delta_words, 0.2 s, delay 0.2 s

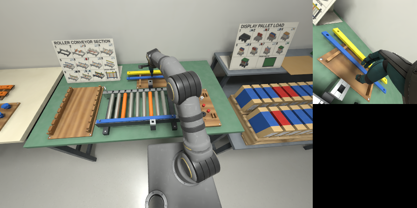R -31 528 623, 0 100 -3, -7 3 100, 30, tips 13 18 104, 20 61 105, 6 61 105. Base. Camera 1466, 0 82 57, 100 0 0

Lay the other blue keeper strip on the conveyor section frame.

R right 18 down 56 away 74 tipaway 2 open 1t500500500i500499500m500500500 B500500500
